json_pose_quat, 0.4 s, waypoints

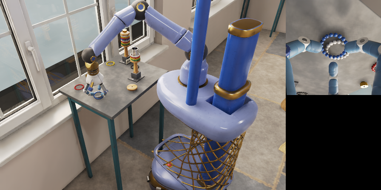R 376 403 827, 10 -10 -99, 96 25 7, 43, tips 0 -30 133, 25 15 132, -25 15 133. Base. Camera -609 891 1609, 62 -51 -60, -64 -76 -2
{"arm": {"position": [0.376, 0.403, 0.827], "rotation": [0.071, 0.610, 0.789, -0.009], "gripper": 0.043, "thumb": [0.000, -0.030, 0.133], "index": [0.025, 0.015, 0.132], "middle": [-0.025, 0.015, 0.133]}, "base": [0.000, 0.000, 0.000]}

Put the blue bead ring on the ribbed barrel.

{"arm": {"position": [0.375, 0.403, 0.825], "rotation": [0.122, 0.431, 0.894, 0.011], "gripper": 0.053, "thumb": [0.000, -0.036, 0.137], "index": [0.031, 0.018, 0.137], "middle": [-0.031, 0.018, 0.137]}}
